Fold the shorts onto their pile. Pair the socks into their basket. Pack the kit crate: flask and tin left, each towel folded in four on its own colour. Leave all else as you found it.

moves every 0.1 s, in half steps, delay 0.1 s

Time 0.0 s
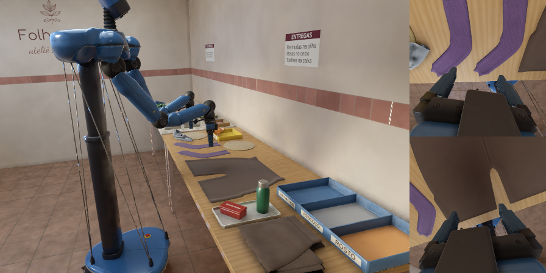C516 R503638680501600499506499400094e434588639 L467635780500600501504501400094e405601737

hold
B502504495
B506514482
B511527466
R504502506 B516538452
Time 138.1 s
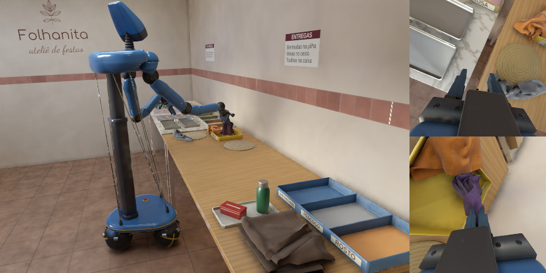C516 R544655869532576556531435570008e458601795 L420638919543587526550501413050e347628856

R490542471500498504500
R488542471500498504500
R488540473
R488538475500500502500
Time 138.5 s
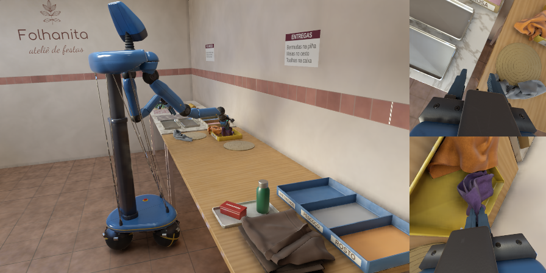C516 R542664862529577557532436570008e456605792 L420638919543587526550501413050e347628856

R487534477500500504500
R489526481
R489520485500498502500
R495512492
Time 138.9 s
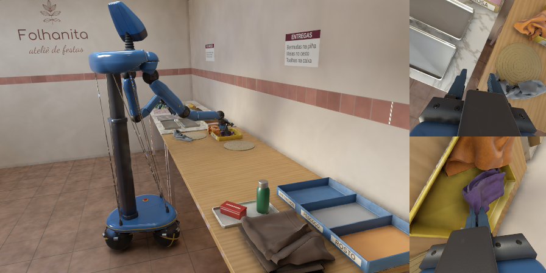C516 R539671858527578557534437570008e454607789 L420638919543587526550501413050e347628856

hold
R500498500
hold
hold
R498504498
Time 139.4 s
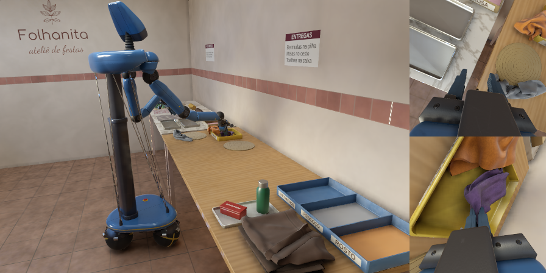C516 R539672857526578557534438570008e454607788 L420638919543587526550501413050e347628856

R498508496
R498510494
R496508496500500500515
hold
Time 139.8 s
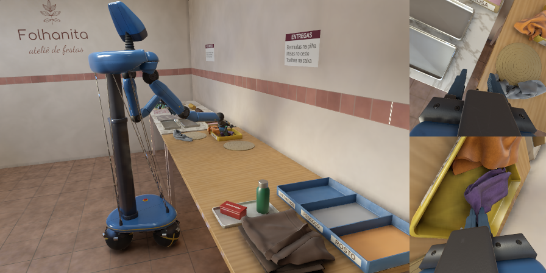C516 R538674856526578557534438571008e454608788 L420638919543587526550501413050e347628856

R498498498500500500510
R500498498
hold
hold
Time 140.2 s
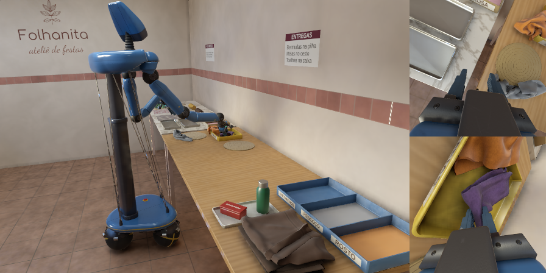C516 R538674856526578557534438571018e454608788 L420638919543587526550501413050e347628856

hold
hold
R500498500500500500509
hold
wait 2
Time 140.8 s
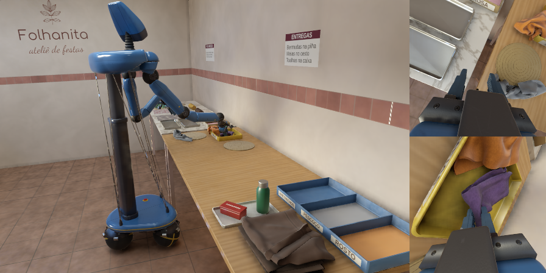C516 R538674856526578557534438571026e454608788 L420638919543587526550501413050e347628856

R500498500500500500509
hold
R498496498
R498492496
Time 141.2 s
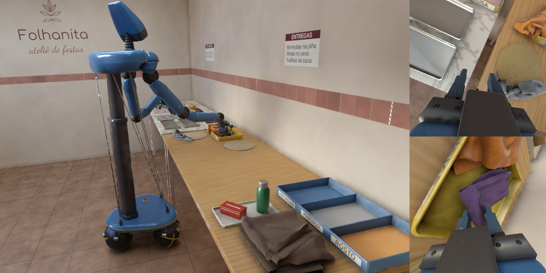C516 R538674856526578557534438571036e454608788 L420638919543587526550501413050e347628856

R497490492
R495486488498500500500
R495480484496500500503
R493472482494500500500
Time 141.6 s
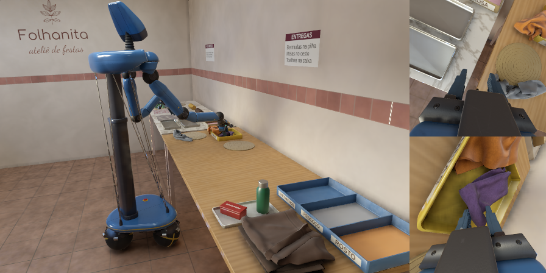C516 R538672854526579556534438571036e452610786 L420638919543587526550501413050e347628856

R489470481494502502504
R489470485494502502500
R491468489494500502500
R488464497494504504500
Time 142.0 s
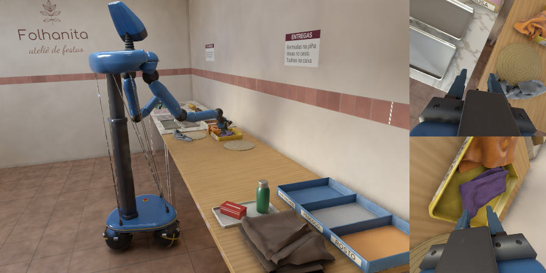C516 R536665850527581552535441573040e449612785 L420638919543587526550501413050e347628856

R486460503496510506503
R483454509496516508500
R483452515493520510500
R487452519493520510500
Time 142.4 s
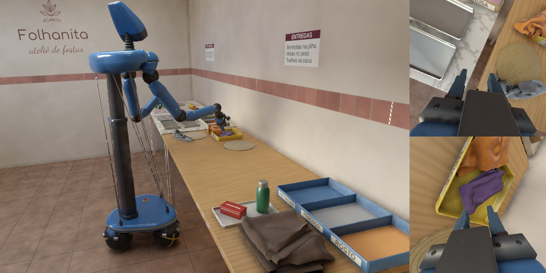C516 R533657850527584547542446573043e447613786 L420638919543587526550501413050e347628856

R491456521493520510500
R488464525493520510500
R486470529495518510504
R486478531497516508500
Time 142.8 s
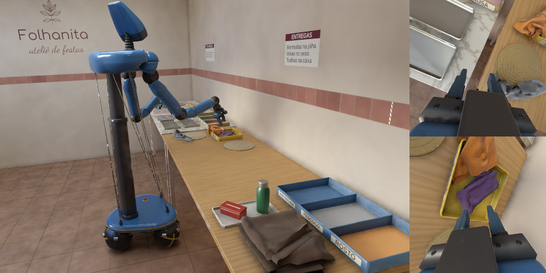C516 R530647855527588538557453567043e448610791 L420638919543587526550501413050e347628856

R486484533500516506506
R484486539502516504500
R479486545504516504500
R481488549504514504503
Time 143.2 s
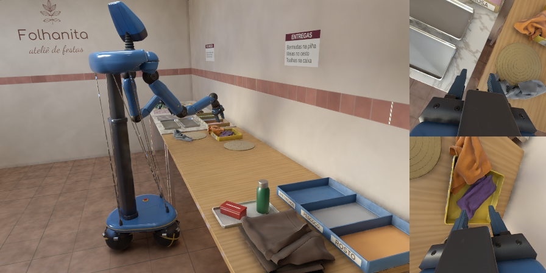C516 R527643863528590534567456560049e449608796 L420638919543587526550501413050e347628856

R482490555502514506505
R482492559502514506500
R480490561502514504500
R480492557502512504500
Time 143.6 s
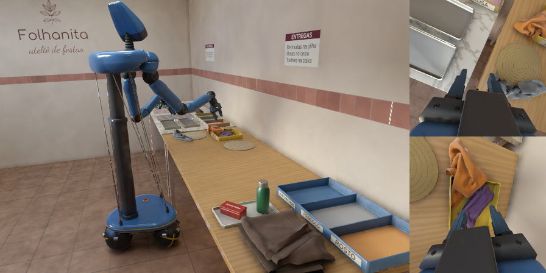C516 R522641875528590533575458551054e449604804 L420638919543587526550501413050e347628856

R482492555502512504504
R485492551502510502500
R485494545502508502500
R487498539502506502500
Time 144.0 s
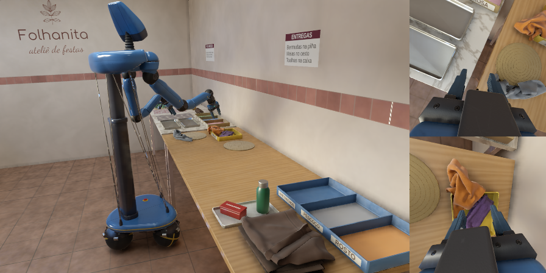C516 R519639888528591531581460543058e449598812 L420638919543587526550501413050e347628856

R490498533502504502500
R495498518
R500498504500502500505
hold
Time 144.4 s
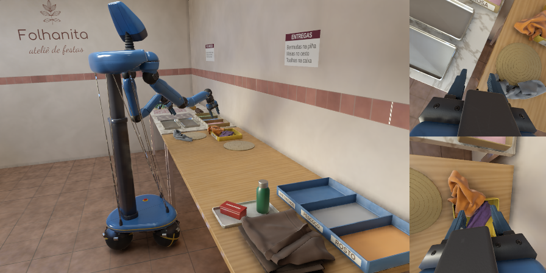C516 R516639895528591531583461540058e449594816 L420638919543587526550501413050e347628856

hold
R498500500500500500497
hold
hold
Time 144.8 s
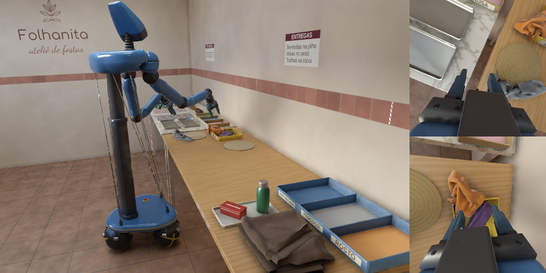C516 R516639895528591531583461539063e449594816 L420638919543587526550501413050e347628856

hold
R495496486502502500500 L503500490500506504500
R488496471502506502500 L507504480501512508500
R484498461502510502500 L512506475501516510500
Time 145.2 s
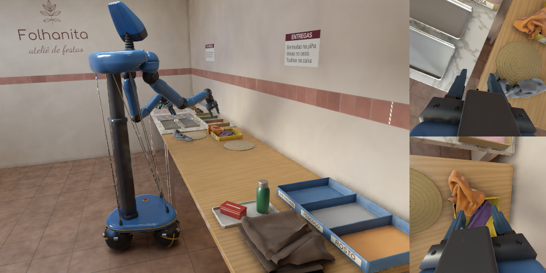C516 R516639893528591531584461538060e449595815 L420638918542588524547502412050e347628856

R487496455504514502500 L514508469499518512500
R485496449504516504500 L516510465501522512500
R481496445504516506500 L518512461501524514500
R480496441504518504500 L520514461501526516500
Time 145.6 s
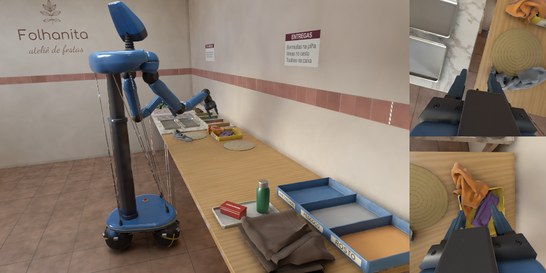C516 R512638882529591531588462528060e445603808 L423640911537591519533507406050e349628857

R478496436506520504500 L521516459501526518500
R478496434506522506500 L519514457501528518500
R480496433506522506500 L519512455501528516500
R480496433506522506500 L517512457501526516500
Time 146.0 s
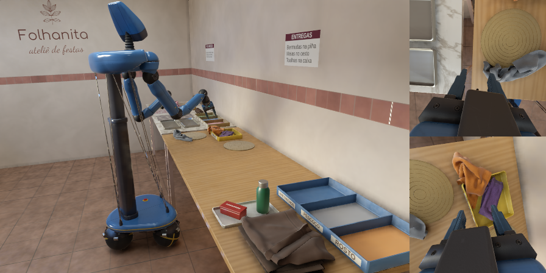C516 R507637868531590530593465512060e439612799 L428643902528595513511511401050e353627858

R480494433504522506500 L517514457501526518500
R480492435504522506500 L517512459501526516500
R480492435506522506504 L515512459499524514504
R480494437506522506500 L515514461499524512500
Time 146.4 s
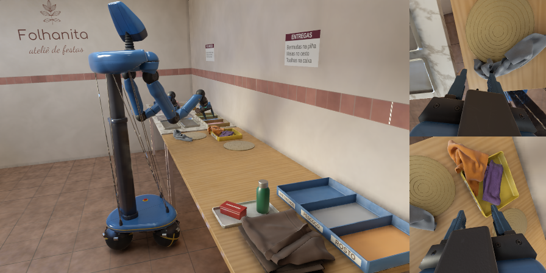C516 R503635853532591528595469494060e434618790 L431646893517598510490512401050e357627858

R482494437508522504503 L513516461499526510500
R484496437508524504500 L511518459497526508500
R484498433508526506500 L513518457498528506503
R484496433508528506500 L515518457497528508500
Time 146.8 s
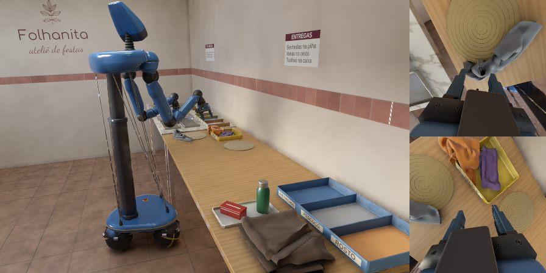C516 R499634839533590528593473475064e428622782 L434650884512599506470509405054e360626857

R482496433508528504503 L517518459497526508500
R482496433510528505500 L515520461497526508500
R480498433510528507504 L512520463500526506500
R482498435508528506500 L512518463500524506504
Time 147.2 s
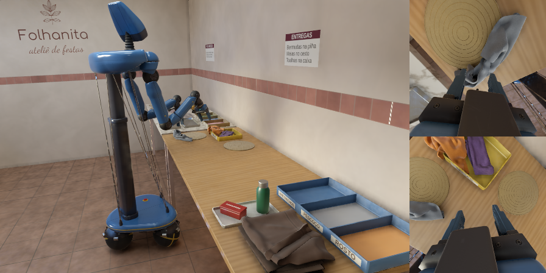C516 R496633824535589527586480454067e421625774 L437655875506600503450506413053e362626856

R484496439506526504500 L512518465498522506500
R485498445506524504500 L512518469498520506500
R487500451506520504503 L510516473500518504500
R491498457506516502500 L507512478500516504500
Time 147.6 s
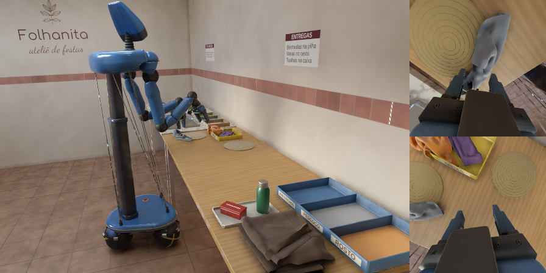C516 R492633811537589525577486437070e414627768 L440659868502600501437502423057e365625855

R490496465504514502500 L505510482498512504500
R493496482502508502500
R498500494 L500502498
L500500500500500500503
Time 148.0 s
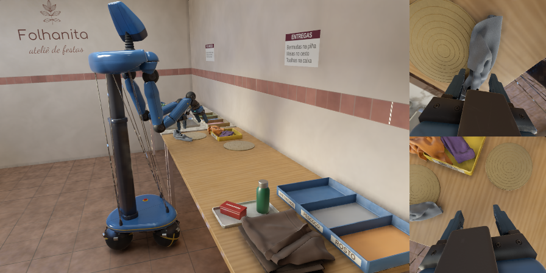C516 R491632805538589525571489431070e411628765 L441660865500600501431501427057e366625854

L500500500500500500503
L500500500500500500503
L498500500500500500496
hold
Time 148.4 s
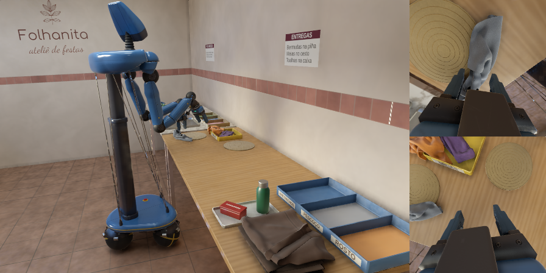C516 R491632805538589525571489431070e411628765 L441661865500600501431501427060e366625854

L500498500
L500498500500500500505
hold
hold
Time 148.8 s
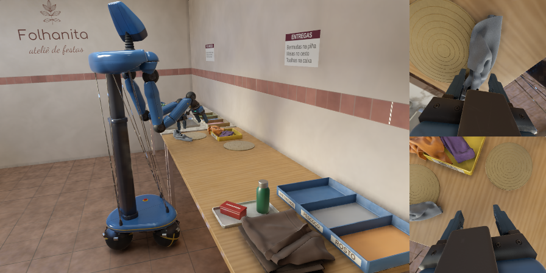C516 R491632805538589524571489431070e411628765 L441660865500600501431501427055e366625854

L500502500500506500500
L502504500500512500497
L502504502500516500507
L502504502500518500500
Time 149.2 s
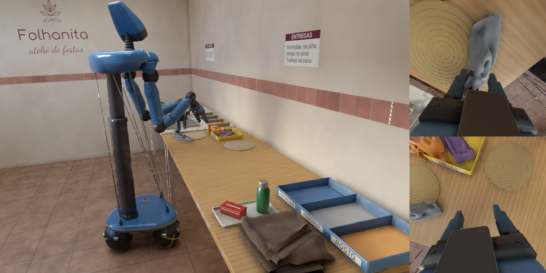C516 R491632805538589525571489431070e411628765 L441661865500600501427500432052e366625854

L502506500500522500500
L502506500500526500497
L504508500500526498507
L504508502500528498505
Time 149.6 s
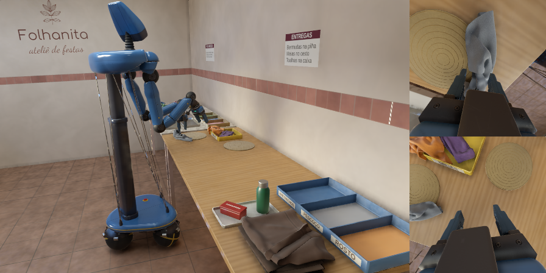C516 R491632805538589524571489431070e411628765 L442662865500600501416501446052e366625854

L502510502500532500500
L504510502500532500500
L504508500500532500500
L504508500500534500497
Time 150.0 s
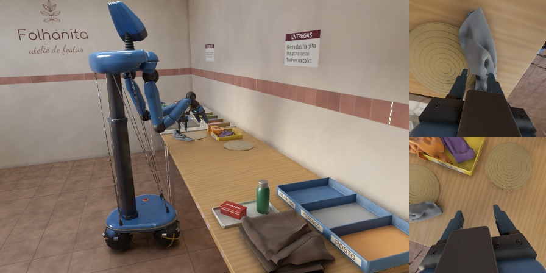C516 R491632805538589524571489431070e411628765 L443665866501600500405501467047e366625854

L506510500500536500500
L506508500500536500500
L506508502500536500500
L506510502500536500497
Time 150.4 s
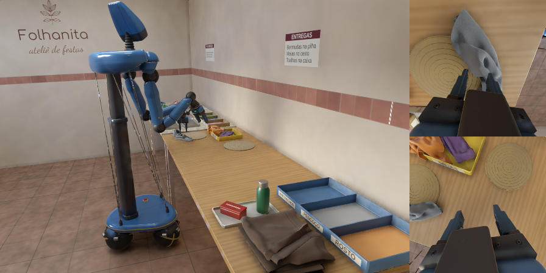C516 R491632805538589525571489431070e411628765 L444667866501600500400501495044e367625855

L504510504500534500507
L504510504500534500500
L504510502500534498500
L504510500500532498496
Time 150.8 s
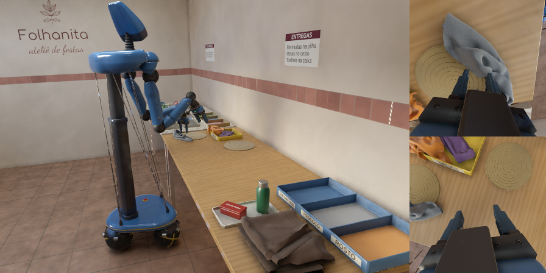C516 R491632805538589524571489431070e411628765 L445669867500600500402500522041e368624855

L502510500500530500500
L504508500500530500495
L504506500500528500500
L502506502500526500500
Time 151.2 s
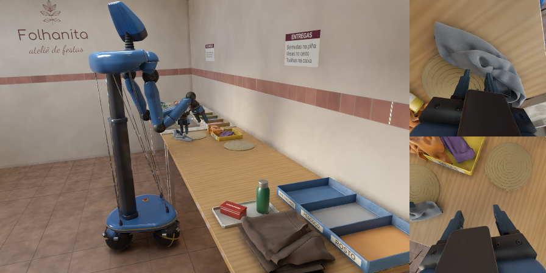C516 R491632805538589525571489431070e411628765 L446671867501600500410501544036e368624855

L502506502500522500500
L502504502500520500496
L502504500500518500500
L500504500500514500500
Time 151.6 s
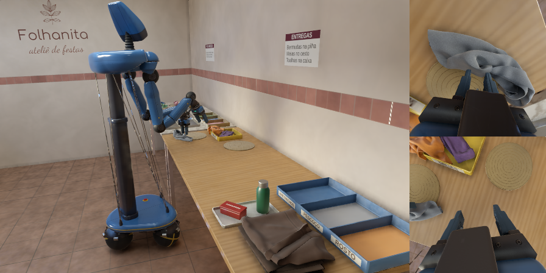C516 R491632805538589525571489431070e411628765 L447673868501600499419501559032e369624855

hold
hold
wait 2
L502504500500502500500
L502508500500504500500
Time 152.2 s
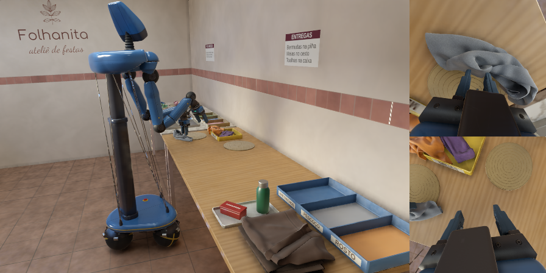C516 R491632805538589525571489431070e411628765 L447673868500600499422501562032e369624855

L502510502500506500500
L504512502500508500500
L504514500500510498500
L504516500500510498500
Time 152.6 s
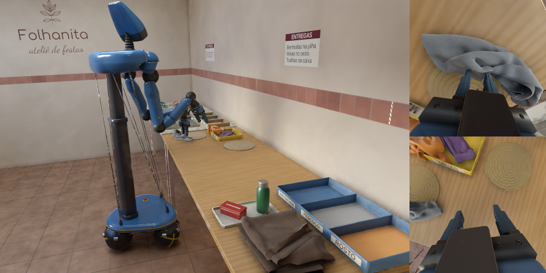C516 R491632805538589525571489431070e411628765 L448675868500600499425501566032e369624855

L502516500500508500500
L502516500500508500500
L504514500500508500500
L504510500
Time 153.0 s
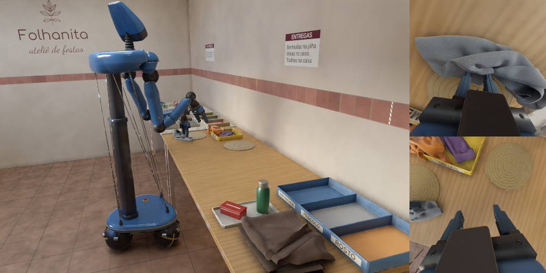C516 R491632805538589525571489431070e411628765 L448679868501600499430501571032e370624855

L502508500500502500500
hold
R502500502
hold
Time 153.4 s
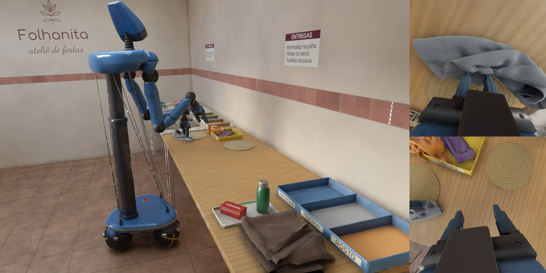C516 R491632805538589525571489431070e411628765 L449680868500600499431500573032e370624855

L500506500500500498495
hold
L500506502500500498495
hold
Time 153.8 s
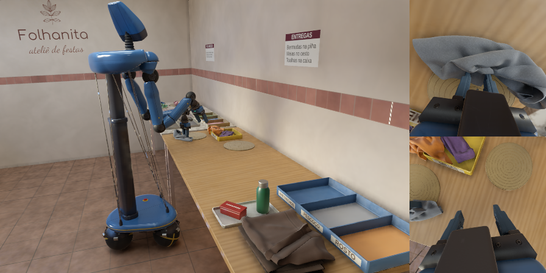C516 R491632805538589525571489431070e411628765 L449679868500600500431501573032e370624855

hold
hold
L500506500500500500495
hold
hold
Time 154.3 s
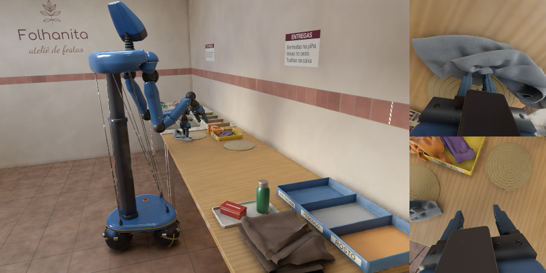C516 R491632805538589525571489431070e411628765 L449680869500600500431500573027e370624855

hold
hold
hold
L500506500500500500495
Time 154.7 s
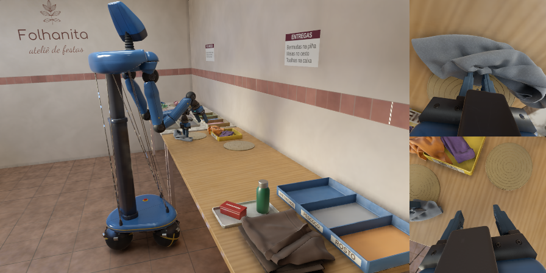C516 R491632805538589525571489431070e411628765 L449680869500600500431500573022e370624855

hold
L500506498500498498495
hold
L498506500498500500500
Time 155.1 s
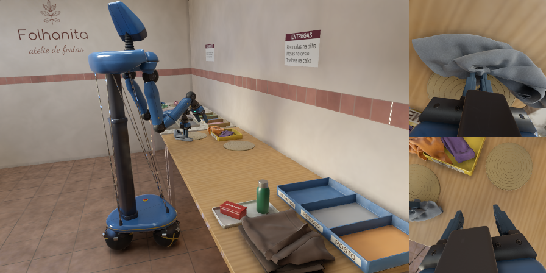C516 R491632805538589525571489431070e411628765 L449679869501600500431500572013e370624855

L498508500498500500496
L498508500500500500500
hold
hold
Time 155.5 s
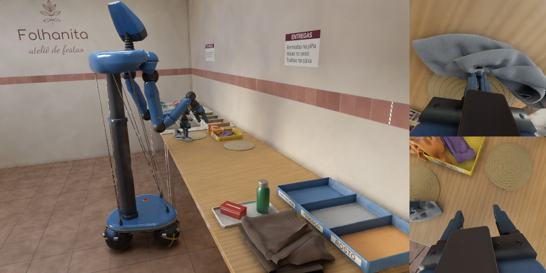C516 R491632805538589525571489431070e411628765 L449680869501600500431501573010e370624855

L500506500500500500497
hold
L498506500
hold
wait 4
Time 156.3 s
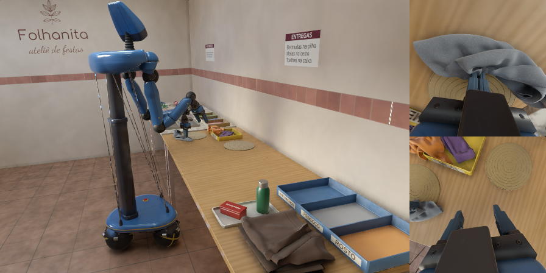C516 R491632805538589525571489431070e411628765 L449680868501600500431501573005e370624855

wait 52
L498498500
L496486500
L496474498500500500495
L498464498
L498460500
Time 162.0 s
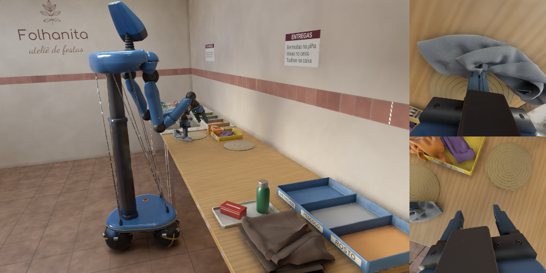C516 R491632805538589524571489431070e411628765 L449677868501600500431501573004e370624855

L500460500
L500462500
L498464500
L498470500
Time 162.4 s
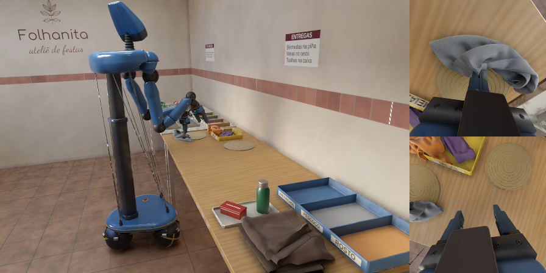C516 R491632805538589525571489431070e411628765 L448668868501600500431501573003e371624855

L500478500
hold
L500498500
hold
